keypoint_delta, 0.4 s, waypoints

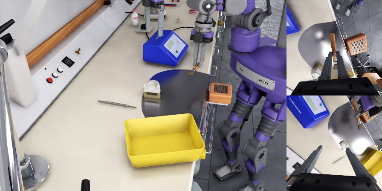R 28 442 1102, 0 100 0, 50 0 -87, 80. L 207 586 1078, -8 99 -12, 85 0 -52, 13. Camera 682, -2 56 82, 100 3 0

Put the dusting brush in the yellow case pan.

R500499500500501500500501500 L443495356471499512506499512
